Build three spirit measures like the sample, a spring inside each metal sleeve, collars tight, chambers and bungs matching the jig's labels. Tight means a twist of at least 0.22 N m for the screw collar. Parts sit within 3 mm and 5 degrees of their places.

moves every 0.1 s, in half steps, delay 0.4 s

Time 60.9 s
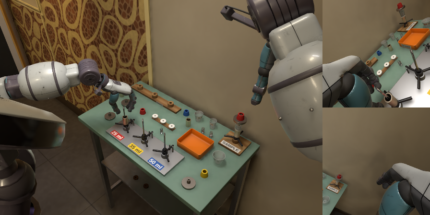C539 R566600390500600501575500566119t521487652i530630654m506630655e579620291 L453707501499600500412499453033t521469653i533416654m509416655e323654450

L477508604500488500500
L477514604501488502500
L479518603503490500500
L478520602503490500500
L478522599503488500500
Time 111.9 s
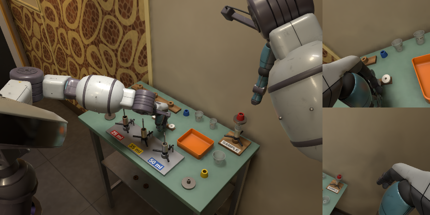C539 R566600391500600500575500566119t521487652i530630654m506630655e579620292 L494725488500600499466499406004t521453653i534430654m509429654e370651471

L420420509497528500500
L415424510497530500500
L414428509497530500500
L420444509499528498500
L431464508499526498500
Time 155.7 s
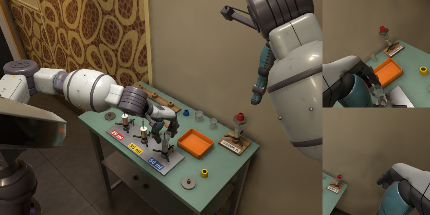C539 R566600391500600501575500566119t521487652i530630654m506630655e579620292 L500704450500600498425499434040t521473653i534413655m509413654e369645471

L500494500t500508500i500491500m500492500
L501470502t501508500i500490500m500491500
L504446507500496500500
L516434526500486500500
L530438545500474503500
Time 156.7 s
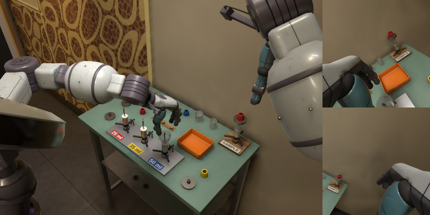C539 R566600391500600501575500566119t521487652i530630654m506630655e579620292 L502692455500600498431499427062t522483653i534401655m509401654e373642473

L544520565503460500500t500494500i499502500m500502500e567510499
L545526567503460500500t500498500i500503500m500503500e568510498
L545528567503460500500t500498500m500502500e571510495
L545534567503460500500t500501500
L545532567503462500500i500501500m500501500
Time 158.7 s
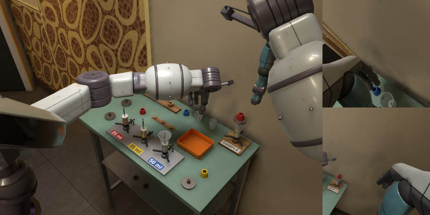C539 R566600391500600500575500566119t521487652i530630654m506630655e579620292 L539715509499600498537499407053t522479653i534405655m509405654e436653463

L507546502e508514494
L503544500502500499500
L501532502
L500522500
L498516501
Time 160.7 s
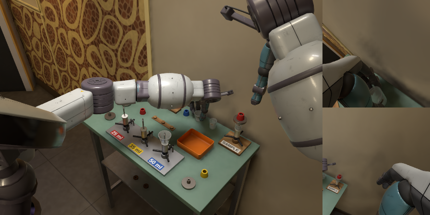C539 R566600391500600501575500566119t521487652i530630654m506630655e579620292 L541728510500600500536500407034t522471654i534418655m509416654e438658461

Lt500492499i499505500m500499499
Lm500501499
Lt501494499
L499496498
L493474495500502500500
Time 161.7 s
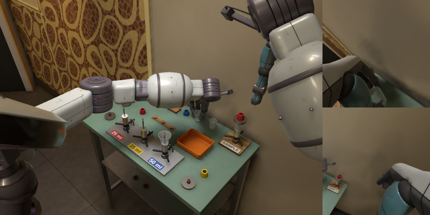C539 R566600391500600500575500566119t521487652i530630654m506630655e579620292 L540725510500600500535500406032t521470653i534419655m509417654e438658461

L413438448496528501500t501492499i499505499e385474527
L411442446497528503500e386474522
L411444446497528503500e388472515
L409450446497528503500e388474509
L407452444496530501500e383472503
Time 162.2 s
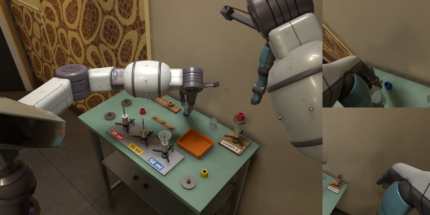C539 R566600391500600501575500566119t521487652i530630654m506630655e579620291 L524706500501600501518501402031t521470653i535420655m509418654e416650470

L405456441496530501500e384474497
L403460442497530500500e380474490
L405466441498530501500e384474485
L415476448497526503500e397478482
L430484456496522501500e411480480
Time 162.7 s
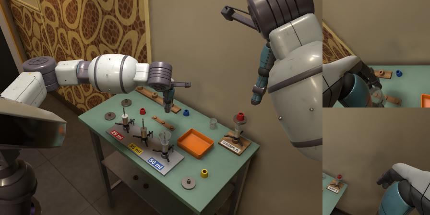C539 R566600391500600501575500566119t521487652i530630654m506630655e579620291 L501693486500600500493500400031t521470653i534419655m509418654e387643474

L450500471496516501500
L469508481497512500500
L485510491
hold
L500500500498500501500
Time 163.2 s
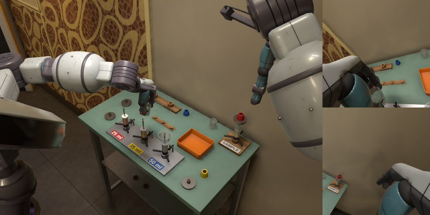C539 R566600391500600501575500566119t521487652i530630654m506630655e579620292 L480686474500600499471500404031t521470653i534419655m509418654e360638470

hold
hold
L500502500t502492499m500502500
L502506499
L502510499502500499500
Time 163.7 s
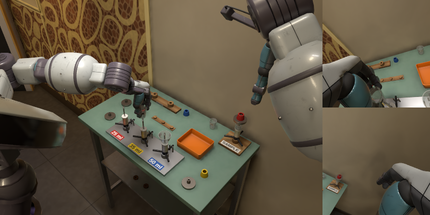C539 R566600391500600501575500566119t521487652i530630654m506630655e579620292 L477687472500600499467499406031t521470653i534419655m509418654e354637468

L502510499
L500510500
L501512502
L500512500
L500512500
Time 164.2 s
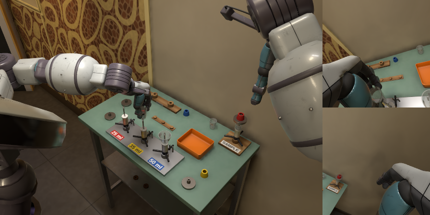C539 R566600391500600501575500566119t521487652i530630654m506630655e579620292 L477689472500600499467499406031t522470654i534419655m509418655e354637469

hold
hold
hold
L500524500
L500548500
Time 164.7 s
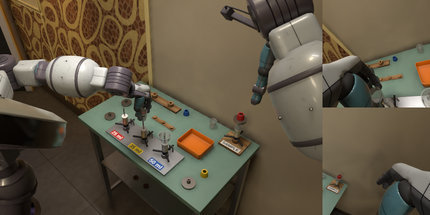C539 R566600391500600501575500566119t521487652i530630654m506630655e579620292 L477691472500600499467499406031t522470654i534419655m509418655e354638468

L500558500
L501550502
L501536502
L500524500
L500510500
hold
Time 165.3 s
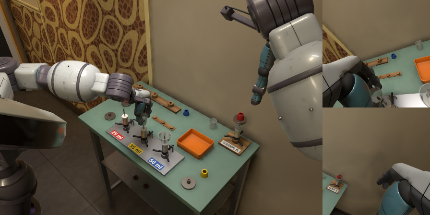C539 R566600391500600501575500566119t521487652i530630654m506630655e579620292 L477699472500600499467499406031t522470654i534419655m509418655e354641468

hold
hold
Lt501496499i499503499m500501499
L500502500t499500500i500501500m500501500
Lt500501500i500499500m500499500
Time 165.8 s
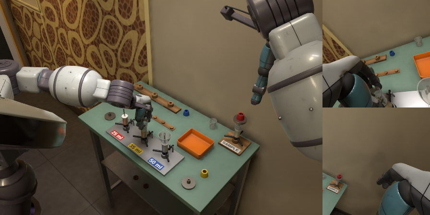C539 R566600391500600501575500566119t521487652i530630654m506630655e579620292 L477704472500600499467499405031t522470654i534419655m509418655e354643468

L500500500
Lt500501500i500498500m500498500
L500500500m500498500
Lt500505500i500495500m500495500
L500494500t500507500i500490500m500492500
L500472500t500508500i499489500m500491500e501484502
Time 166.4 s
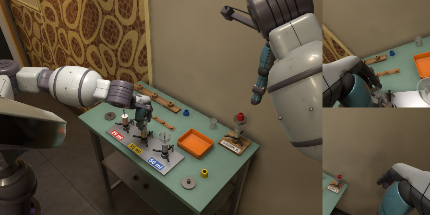C539 R566600391500600501575500566119t521487652i530630654m506630655e579620292 L477704472501600499467499405034t521472654i534418655m509417655e354643468

L507448502500498500500t500504500
L532434510500492500500t500501500
L562438519498484501500
L590458527500478500500
L604482531501474502500t500498500i500502500m500502500e630508525
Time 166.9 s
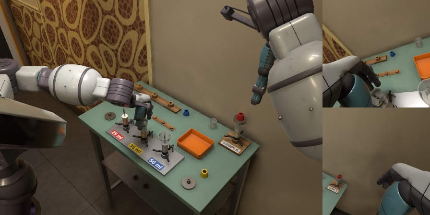C539 R566600391500600500575500566119t521487652i530630654m506630655e579620292 L477701472501600499467499405052t521479654i534407655m509407655e354642468

L608504533501472502500e635512518
L606512534501472502500t500496500i500503500e635514510
L605522533501472502500t500496499i500503499e631520501
L604528531503472500500t500493499i500505499m500503499e627520494
L604534531503474500500t500499500i500502500m500501500e622520487
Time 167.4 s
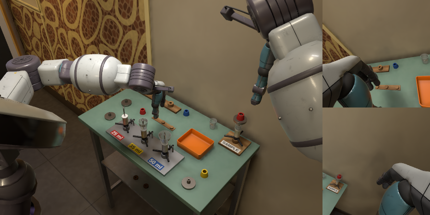C539 R566600391500600500575500566119t521487652i530630654m506630655e579620292 L496691478500600499483499401052t521478654i533406655m509407655e373641473

L602540532503474500500t500497500i500502500m500502500e620520482
L600540534503474500500t500502500i500499500e619520474
L599542532504474499500t500501500e618520467
L598548531504474499500e620520460
L594552529503476497500e616520456
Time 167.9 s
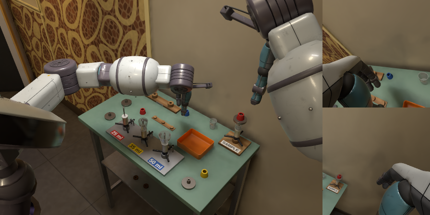C539 R566600391500600500575500566119t521487652i530630654m506630655e579619292 L522697486499600498507498400043t521473653i533411655m509409654e406645472

L580550525502480499500e601518456
L563544520504484499500e581514459
L541540515504488499500
L525532511
L509518505
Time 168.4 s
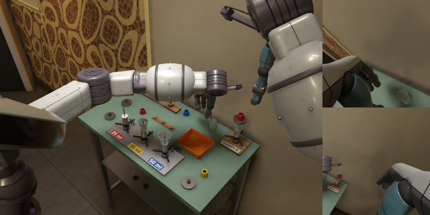C539 R566600391500600500575500566119t521487652i530630654m506630655e579620292 L546708493499600498529498404044t521474653i533410655m509410654e437650464

L501508502502500499500
hold
hold
hold
L510510502
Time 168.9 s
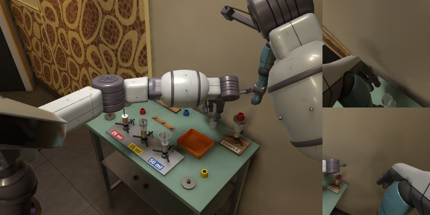C539 R566600391500600500575500566119t521487652i530630654m506630655e579620292 L554716496499600499536500407044t521474653i533410655m509410654e450653456

L515522506499498498500
L517538504
L511544504
L504542502
L500534500
L500522500
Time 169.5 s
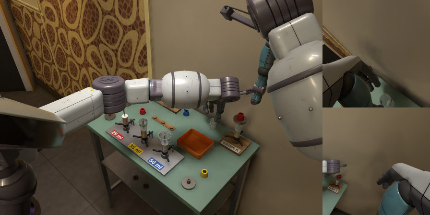C539 R566600391500600501575500566119t521487652i530630654m506630655e579620292 L556718496500600499536499407044t521474653i533410655m509410654e452654455

L500514500
L500508500
hold
hold
Lt500498500i500501500m500502500
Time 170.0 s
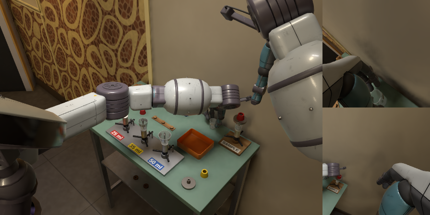C539 R566600391500600500575500566119t521487652i530630654m506630655e579620292 L557727497500600499537499407044t521474653i533410655m509410654e454659452

Lt500495500i500505500m500505500
hold
Lt500496500i500505500m500505500
Lt500496500i500505500m500505500
Lt500496500i500505500m500505500
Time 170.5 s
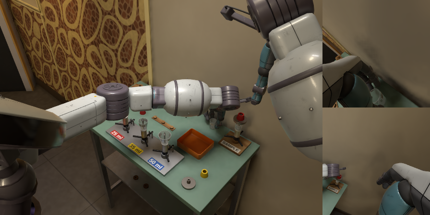C539 R566600391500600501575500566119t521487652i530630654m506630655e579620292 L557728497500600499537499407042t521473653i533410655m509411654e454659452

Lt500496500i500505500m500505500
Lt500496500i500505500m500505500
Lt500501500i500505500m500499500
Lt500499500i500501500m500501500
L500500500t500494499m500503499
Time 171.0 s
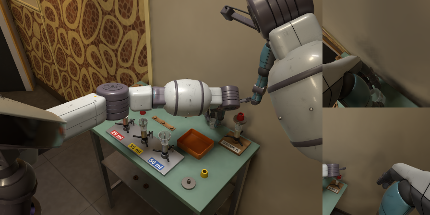C539 R566600391500600501575500566119t521487652i530630654m506630655e579620292 L557728497500600499537499407028t522467653i533419655m509419655e454659452

Li500500499
Li500502499
Lt500494499i500503499m500504499
L493488501500502500500
L480466498500506500500e469480525
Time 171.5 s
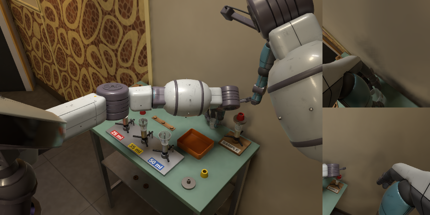C539 R566600391500600501575500566119t521487652i530630654m506630655e579620292 L557728497500600499537499407026t522466654i534421655m509420655e454659452

L455444499500512500500e435472544
L426436499500520500500t500493498e401472559
L403438499500524500500e375476562
L392444495497528500500t500492498i499503499m500504498e364476558
L392446495497528500500e362474549
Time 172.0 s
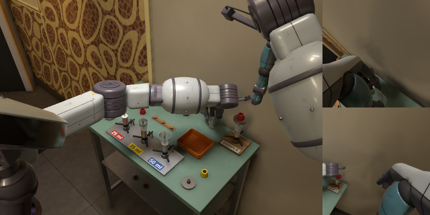C539 R566600391500600501575500566119t521487652i530630654m506630655e579620292 L555724496500600499534499406025t522466654i534422654m509420655e451658454

L392450495497530503500e363472538
L390456495497530503500e364474530
L391452497497530500500e362470521
L387458495497530500500e360472512
L387456495497530500500e360470504
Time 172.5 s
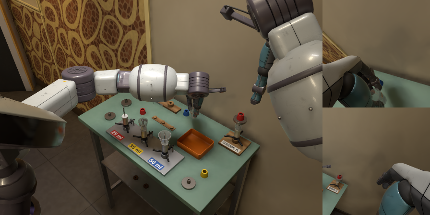C539 R566600391500600501575500566119t521487652i530630654m506630655e579620292 L531709496501600500513500401024t522465653i534422654m509420655e421651469

L385460496498530501500e358470495
L385462496498530501500e359470487
L385464496498530501500e357466478
L385466496497530500500
L385468496497530500500
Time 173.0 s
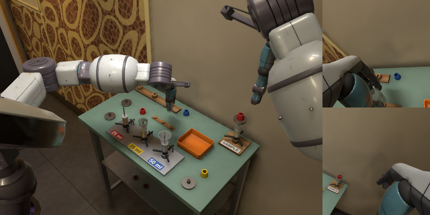C539 R566600391500600501575500566119t521487652i530630654m506630655e579620291 L503698495500600500486500401024t522465653i534422654m509420655e386644474

L382468496497532500500
L390476495497530500500
L405482495497526500500
L428494497497520500500
L450504500498514501500
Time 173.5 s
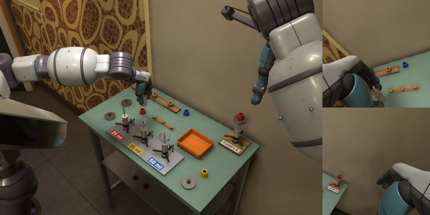C539 R566600391500600501575500566119t521487652i530630654m506630655e580620292 L474689494500600500461500408024t522465653i534422654m509420655e351636468

L473508502
L490506500
hold
L500500500
hold
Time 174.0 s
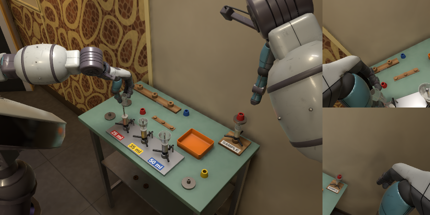C539 R566600391500600501575500566119t521487652i530630654m506630655e580620292 L455687493500600499445499417024t522465653i534422654m509420655e326630456

hold
L500502500
L499506498
L499510498
L500512500
L500512500
L500512500
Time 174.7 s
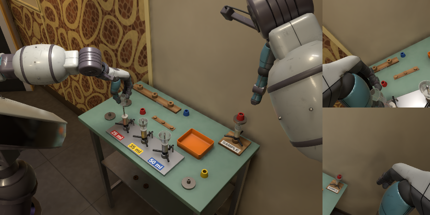C539 R566600391500600501575500566119t521487652i530630654m506630655e580620292 L454687493500600498445498417024t522465653i534422654m509420655e325630455

L500512500
L500510500
hold
hold
hold
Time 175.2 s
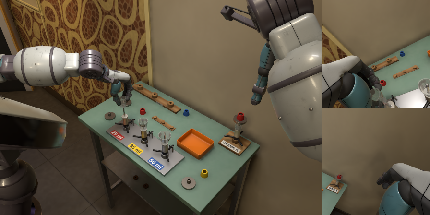C539 R566600391500600501575500566119t521487652i530630654m506630655e580620292 L454690493499600498445498417024t522465653i534422654m509420655e325630455

L500524500
L500546500
L500558500
L500548500
L500536500
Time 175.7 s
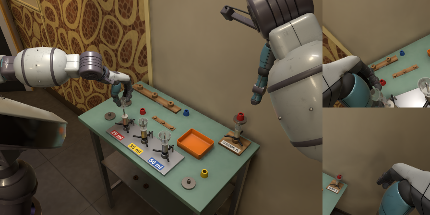C539 R566600391500600501575500566119t521487652i530630654m506630655e580620292 L454691493500600499445499417024t522465653i534422654m509420655e325630455

L498524501
L500512500
hold
hold
hold
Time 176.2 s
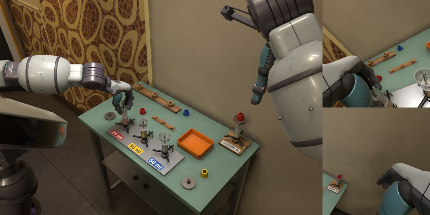C539 R566600391500600500575500566119t521487652i530630654m506630655e580620292 L454703493499600498445498417024t522465653i534422654m509420655e326632455

Lt500496499i500501500m500502499
L498502501t501500500i500501500m500501500
L500500500t500501500i500499500m500499500
hold
L500500500t500501500i500498500m500498500
hold
Lt500505500i500494500m500494500
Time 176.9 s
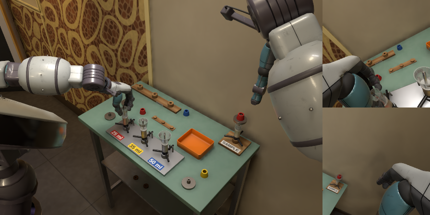C539 R566600391500600501575500566119t521487652i530630654m506630655e580620292 L454704493500600498445498417025t522466653i534421654m509420655e326633455

L498494501t500508500i500491500m500491500
L495474504500502500500t499506500m500493500
L487454513500504500500t499499500i500499500m500501500
L465460536500510500500t500498500i500501500m500501500
L443482560500518500500t500496500i500501500m500502500
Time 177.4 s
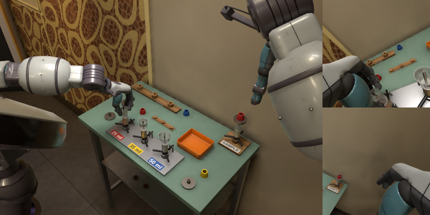C539 R566600391500600501575500566119t521487652i530630654m506630655e580620292 L454704493500600498445498417030t522468653i534418654m509417655e326633455

L429516571499520498500t500494500i500503500m500503500
L431540573500520497500i500504500m500506500
L435560569502518499500t500495500i500504500
L440566562500518500500i500505500m500504500
L452562552500514500500t500498499i500501500m500501499
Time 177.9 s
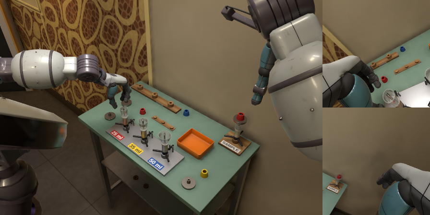C539 R566600390500600501575500566119t521487652i530630654m506630655e580620292 L448697500499600499439498421038t521471653i534413654m509413655e320629452

L462554542502510499500t500494499i500502500m500503499
L475544526502508499500t500501500i500499500m500501500
L484534516t500498500i500502500m500502500
L492518506t500502500m500499500
Lt500501500
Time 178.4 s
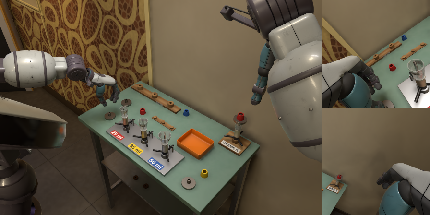C539 R566600391500600501575500566119t521487652i530630654m506630655e580620292 L433710516500600498427499431026t522465653i534419654m509419655e315628448

hold
hold
hold
L506512495
L512524490
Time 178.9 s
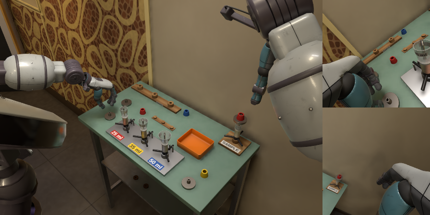C539 R566600391500600501575500566119t521487652i530630654m506630655e580620292 L429718520500600499425499434023t522463653i534420654m509420654e315628448

L511540488498500501500
L506544492
L503544497
L500534500
L500524500
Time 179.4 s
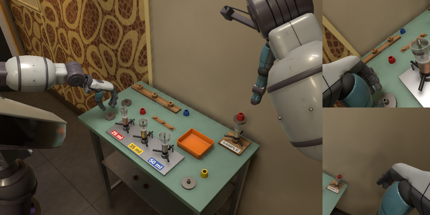C539 R566600391500600501575500566119t521487652i530630654m506630655e580620292 L430720519500600499425499434024t521464653i534420654m509419654e316629448

L500516500
hold
hold
hold
Lt500498500i500503500m500503500
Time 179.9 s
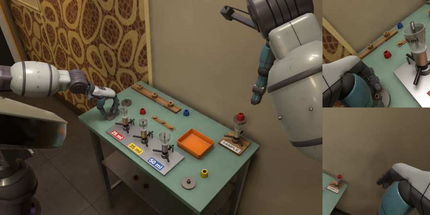C539 R566600391500600501575500566119t521487652i530630654m506630655e580620292 L431729518500600498425499434024t521464653i534420654m509419654e318631450

Lt500496500i500505500m500504500
Lm500504500
Lt500497500i500505500m500504500
Lt500497500i500505500m500504500
Lt500497500i500505500m500504500
Lt500497500i500505500m500504500
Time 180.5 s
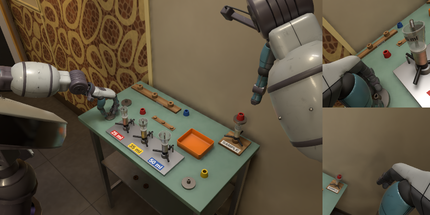C539 R566600391500600501575500566119t521487652i530630654m506630655e580620292 L431730518500600499425499434018t522461653i534424655m509422654e319631450

Lt500497500i500505500m500504500
Lt500496500i500505500m500504500
Lt500501500i500503500m500504500
Li499500499m500505500
Lt500498499i499502499m499500500
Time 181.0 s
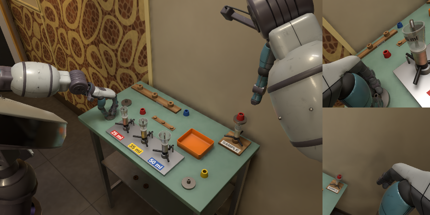C539 R566600391500600501575500566119t521487652i530630654m506630655e580620292 L431730518500600499425499434008t522457653i534431655m509428654e319631450

Lt500493498i499503499m500500499
hold
Lt500494499
L500496500m500502499
L502474499
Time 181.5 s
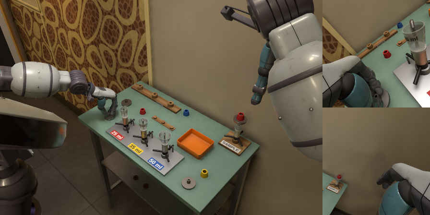C539 R566600391500600501575500566119t521487652i530630654m506630655e580620292 L431730518500600499425499434005t522458653i534433655m509432654e319631450

L503446497t501496499
L505414493
L508396488500496500500
L519388479499494498500t501495499i499503499
L528392471499492498500t501494499i499504499m499503499
